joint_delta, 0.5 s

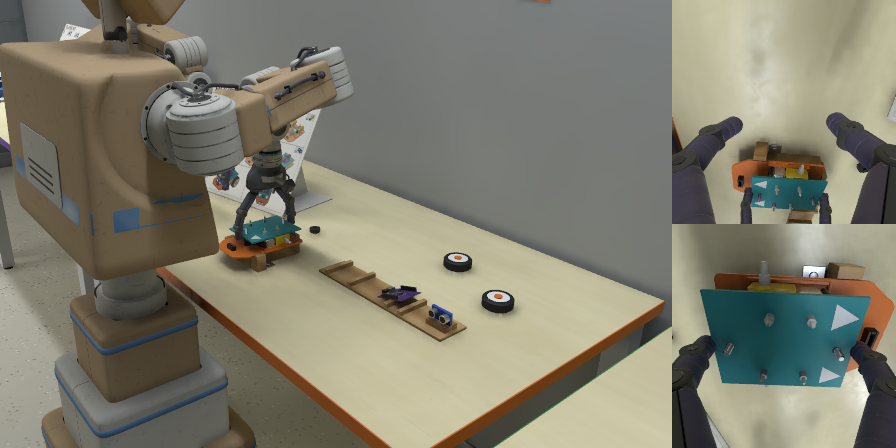R joints 101 -14 -104 84 -68 9 9, 328 47 67, 0 10 -99, -100 -1 0, 118, tips 0 -68 147, 0 67 147. L joints 111 46 -108 136 -70 5 10, 298 235 104, 2 -14 -99, 98 18 0, 74, tips 0 46 146, 0 -45 147. Torso joints 422. Base. Camera -373 -1062 613, 58 72 -38, 78 -63 1

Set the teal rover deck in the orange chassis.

R499500499500501498500508t500493500i500506501 L479321495341499482861481t500493500i500510500
